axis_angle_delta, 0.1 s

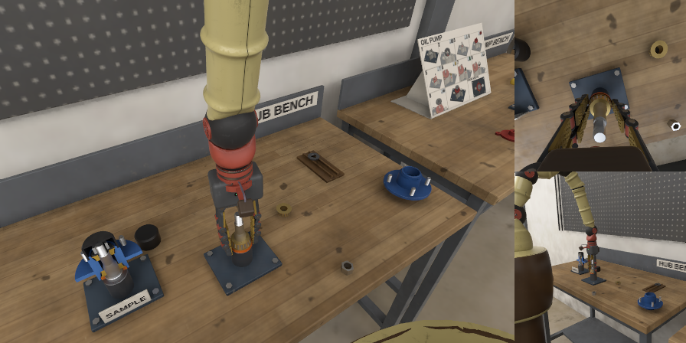R 505 66 81, 0 0 -100, 0 -100 0, 47. Base. Camera 86 150 595, 75 -23 -62, -31 -95 -2

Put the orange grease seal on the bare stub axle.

position: 0.0 0.0 0.0; gripper: 6.0
base: 0.0 0.0 0.0
